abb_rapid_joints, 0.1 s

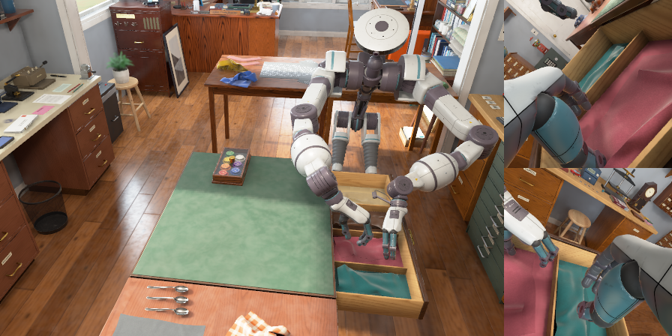R joints 118 16 -80 32 117 -66 -63, 1020 -96 865, 4 9 -99, 34 94 10, 25, tips 21 36 153, 30 81 154, 6 81 154. L joints 107 33 -93 90 22 -54 64, 914 67 723, 31 12 -94, -93 26 -27, 77, tips 22 -5 153, 30 -103 155, 6 -103 154. Torso joints 326. Base. Camera 2113 -292 1849, -83 -13 -55, -16 99 0
T_ROB_R: MoveAbsJ [117.8,16.4,-80.1,31.8,117.3,-66.3,-63.5], vmax, fine, tool0;
T_ROB_R: g_MoveTo 24.9;
T_ROB_R: Set_thumb [21.3,35.6,152.9];
T_ROB_R: Set_index [29.9,81.0,154.4];
T_ROB_R: Set_middle [5.9,80.8,154.5];
T_ROB_L: MoveAbsJ [107.1,33.0,-93.1,90.0,22.0,-54.2,64.4], vmax, fine, tool0;
T_ROB_L: g_MoveTo 77.5;
T_ROB_L: Set_thumb [22.2,-5.1,153.1];
T_ROB_L: Set_index [30.1,-103.0,154.7];
T_ROB_L: Set_middle [5.9,-103.1,154.2];
Set_torso [325.8];
Set_base [0.0,0.0,0.0];

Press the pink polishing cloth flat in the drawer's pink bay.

T_ROB_R: MoveAbsJ [117.8,16.0,-80.1,31.1,117.4,-66.5,-63.8], vmax, fine, tool0;
T_ROB_R: g_MoveTo 25.2;
T_ROB_R: Set_thumb [21.8,35.7,153.1];
T_ROB_R: Set_index [29.9,81.2,154.5];
T_ROB_R: Set_middle [5.8,80.8,154.7];
T_ROB_L: MoveAbsJ [105.3,33.0,-92.3,89.4,15.7,-52.7,67.6], vmax, fine, tool0;
T_ROB_L: g_MoveTo 74.1;
T_ROB_L: Set_thumb [23.2,-9.1,153.1];
T_ROB_L: Set_index [30.1,-102.4,154.7];
T_ROB_L: Set_middle [5.9,-103.2,154.3];
Set_base [0.1,0.0,0.0];
